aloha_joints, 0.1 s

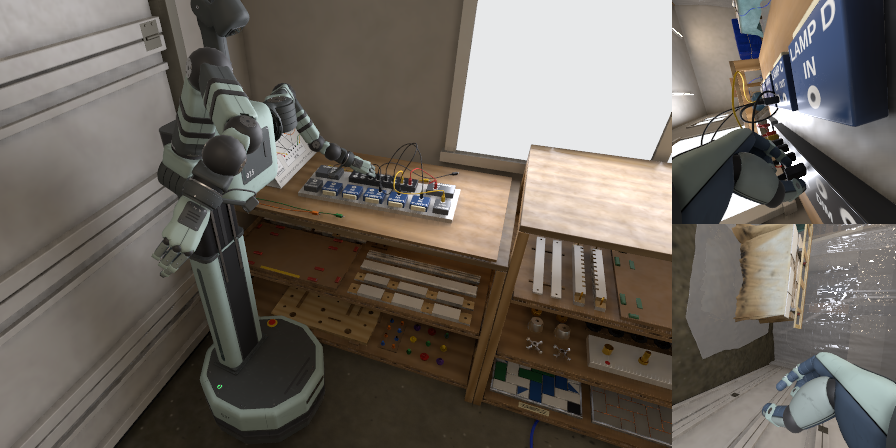R joints 158 -7 -35 98 41 -39 -17, 354 -529 528, -55 -32 -77, 51 -86 0, 11, tips 13 22 104, 13 56 105, 6 37 62, -8 34 55. L joints 95 124 26 103 -29 10 -159, 213 619 78, 18 71 -68, -98 20 -5, 11, tips 13 -23 105, 13 -56 105, 5 -36 60, -8 -34 55. Torso joints 837. Base. Camera 864 -879 996, -39 71 -58, 89 46 -3
[1.658, 2.170, 0.455, 1.798, -0.508, 0.179, -2.769, 0.13, 0.013, -0.023, 0.105, 0.013, -0.056, 0.105, 0.005, -0.036, 0.060, -0.008, -0.034, 0.055, 2.759, -0.114, -0.617, 1.712, 0.717, -0.680, -0.300, 0.14, 0.013, 0.022, 0.104, 0.013, 0.056, 0.105, 0.006, 0.037, 0.062, -0.008, 0.034, 0.055, 0.837, 0.000, 0.000, 0.000]

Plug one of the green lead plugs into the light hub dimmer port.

[1.613, 2.180, 0.494, 1.838, -0.508, 0.191, -2.772, 0.12, 0.014, -0.022, 0.104, 0.013, -0.055, 0.105, 0.005, -0.036, 0.062, -0.008, -0.034, 0.055, 2.759, -0.113, -0.617, 1.712, 0.717, -0.679, -0.300, 0.14, 0.013, 0.022, 0.104, 0.013, 0.056, 0.105, 0.006, 0.037, 0.062, -0.008, 0.034, 0.055, 0.837, 0.000, 0.000, 0.000]
